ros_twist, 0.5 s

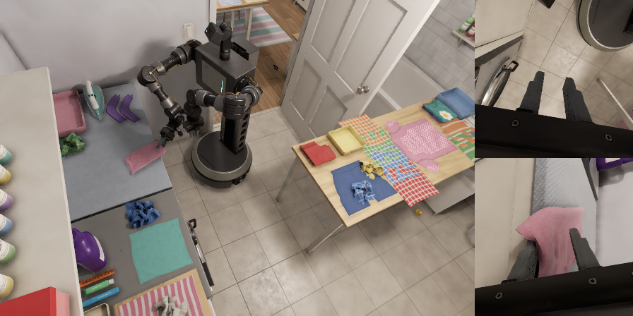R 595 29 862, 87 27 -41, 39 12 91, 44. L 438 174 1003, 0 0 -100, -100 8 0, 28. Base. Camera 1035 971 2238, -45 -34 -83, -71 70 9

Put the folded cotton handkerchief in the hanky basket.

right_twist: {linear: {x: -0.025, y: 0.001, z: 0.003}, angular: {x: 0.00, y: 0.00, z: 0.00}}
right_gripper: {position: 0.044}
left_twist: {linear: {x: 0.000, y: 0.000, z: 0.000}, angular: {x: 0.00, y: 0.00, z: 0.00}}
left_gripper: {position: 0.028}
cmd_vel: {linear: {x: 0.000, y: 0.000}, angular: {z: 0.000}}
